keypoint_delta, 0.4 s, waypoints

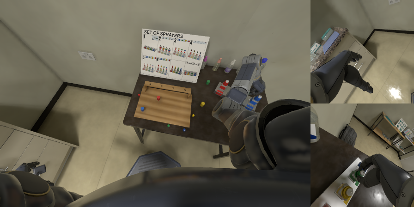R 565 640 427, -1 100 1, 93 1 -36, 15, tips 14 32 124, 23 61 125, 6 62 125, -10 41 57, -22 41 52. L -453 579 -13, 0 100 0, 79 0 -61, 96, tips 15 12 123, 21 -106 124, 4 -106 125, -13 -107 122, -28 -104 102. Base. Camera 744, 0 88 47, 100 0 0

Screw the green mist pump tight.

R500499501500501509499500488t500498500i500502500m500502500r500500501l500499500 L500500500 B500500500
